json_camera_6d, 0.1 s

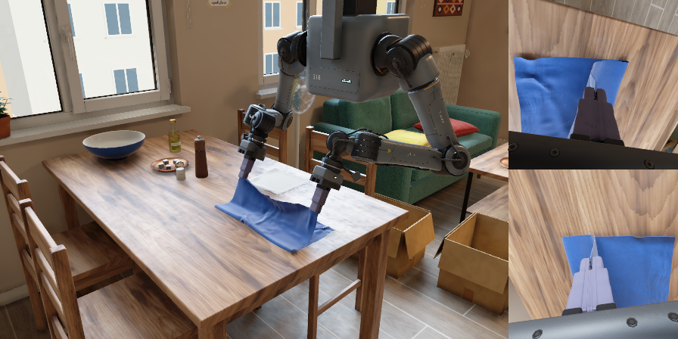R -40 21 1511, -36 93 5, 69 23 69, 2. L 186 117 1250, -35 94 5, -69 -22 -68, 2. Base. Camera 658, -2 -93 -36
{"right": {"position": [-0.040, 0.021, 1.511], "rotation": [-0.627, -0.282, 0.726, 0.693, 0.225, 0.685], "gripper": 0.002}, "left": {"position": [0.186, 0.117, 1.250], "rotation": [0.630, 0.272, -0.728, -0.694, -0.223, -0.684], "gripper": 0.002}, "base": [0.000, 0.000, 0.000]}

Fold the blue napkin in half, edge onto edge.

{"right": {"position": [-0.023, 0.037, 1.530], "rotation": [-0.627, -0.273, 0.729, 0.704, 0.202, 0.681], "gripper": 0.000}, "left": {"position": [0.203, 0.133, 1.270], "rotation": [0.630, 0.275, -0.727, -0.700, -0.204, -0.684], "gripper": 0.000}, "base": [0.000, 0.000, 0.000]}
